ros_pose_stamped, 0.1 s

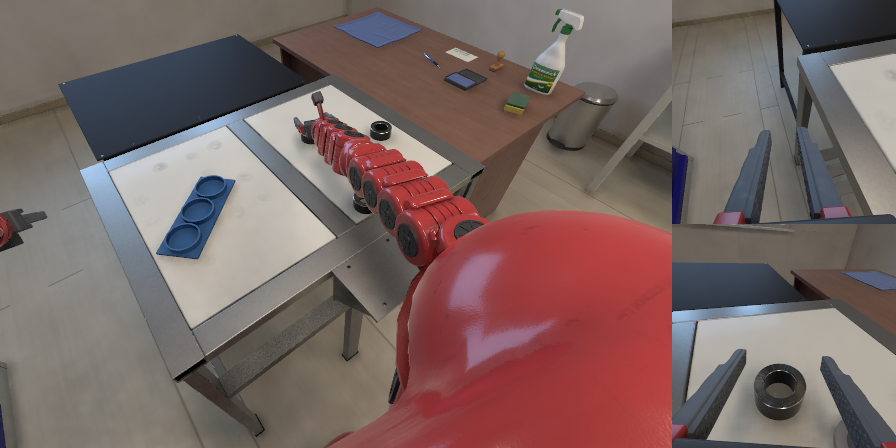R 854 -521 78, 87 -35 -34, -37 -93 0, 80. L 888 176 100, 76 -16 -63, -18 -98 3, 27. Camera 145 -49 624, 50 -40 -77, -62 -78 0
right_pose: {position: {x: 0.8541, y: -0.5208, z: 0.0778}, orientation: {x: 0.805, y: -0.154, z: 0.563, w: 0.107}}
right_gripper: {position: 0.0800}
left_pose: {position: {x: 0.8881, y: 0.1763, z: 0.1002}, orientation: {x: 0.899, y: -0.072, z: 0.430, w: 0.054}}
left_gripper: {position: 0.0270}

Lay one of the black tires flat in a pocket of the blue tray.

right_pose: {position: {x: 0.8541, y: -0.5210, z: 0.0719}, orientation: {x: 0.805, y: -0.154, z: 0.563, w: 0.107}}
left_pose: {position: {x: 0.8875, y: 0.1762, z: 0.0935}, orientation: {x: 0.898, y: -0.072, z: 0.430, w: 0.054}}
